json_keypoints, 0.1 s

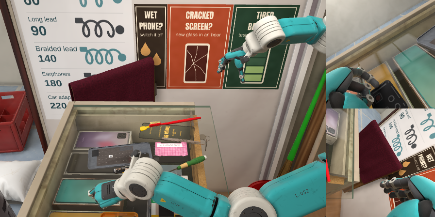R 409 15 1103, 0 0 -100, 100 0 0, 63, tips 10 -8 81, 14 69 82, 3 70 83, -8 70 80, -19 69 68. L 420 442 953, 33 -26 -91, -62 -79 0, 24, tips 10 -8 72, 10 -54 73, 4 -29 45, -6 -27 39, -14 -26 36. Camera 14 676 1519, 58 -58 -58, -71 -71 0
{"right": {"points": [409.4, 15.1, 1223.4, 367.4, 14.8, 1103.5, 450.8, 14.8, 1103.3], "thumb": [9.8, -7.6, 81.3], "index": [13.9, 69.4, 82.1], "middle": [2.6, 69.8, 82.7], "ring": [-8.3, 70.1, 80.3], "little": [-18.6, 68.6, 67.6]}, "left": {"points": [380.4, 472.8, 1061.7, 406.6, 425.0, 952.6, 433.6, 459.2, 952.8], "thumb": [10.4, -8.2, 72.1], "index": [9.9, -54.3, 72.8], "middle": [4.1, -29.1, 44.9], "ring": [-6.1, -26.7, 39.4], "little": [-13.6, -25.9, 35.7]}}

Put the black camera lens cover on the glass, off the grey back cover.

{"right": {"points": [409.2, 15.2, 1223.3, 367.4, 15.0, 1103.4, 450.8, 15.1, 1103.3]}, "left": {"points": [379.8, 473.1, 1061.5, 405.8, 425.1, 952.4, 433.1, 459.7, 952.6], "thumb": [10.4, -7.1, 72.1], "index": [10.0, -55.2, 72.8], "middle": [4.1, -29.1, 45.7], "ring": [-6.2, -26.8, 40.1], "little": [-13.3, -25.9, 35.6]}}
